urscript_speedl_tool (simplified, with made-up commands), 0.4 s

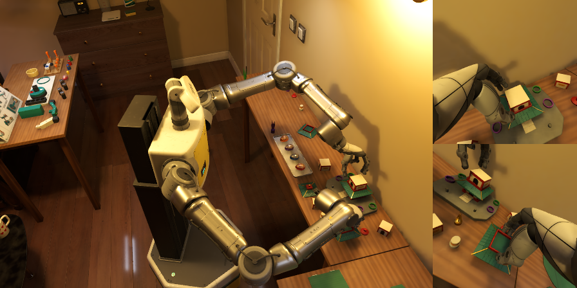R 409 1142 732, 0 100 0, 97 0 24, 48, tips 13 18 134, 25 82 135, 7 82 135, -11 45 62. L 503 1093 955, 7 94 -32, -98 1 -19, 61, tips 12 -12 134, 25 -90 136, 7 -90 135, -11 -43 71. Base. Camera 1995, -5 68 73, 100 8 0

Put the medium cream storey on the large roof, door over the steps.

right: speedl(in_tool([0.137, 0.124, -0.139, 0.00, 0.01, 0.02]), a=5)
right: rq_move(173)
right: set_thumb([0.000, 0.000, 0.000])
right: set_index([0.000, 0.000, 0.000])
right: set_middle([0.000, 0.000, 0.000])
right: set_ring([0.000, 0.004, -0.002])
left: speedl(in_tool([-0.188, 0.055, -0.039, -0.07, -0.38, 0.23]), a=5)
left: rq_move(104)
left: set_thumb([0.000, 0.000, 0.000])
left: set_index([0.000, 0.000, 0.000])
left: set_middle([0.000, 0.000, 0.000])
left: set_ring([0.000, 0.000, 0.000])
set_base([0.000, 0.000, 0.000])
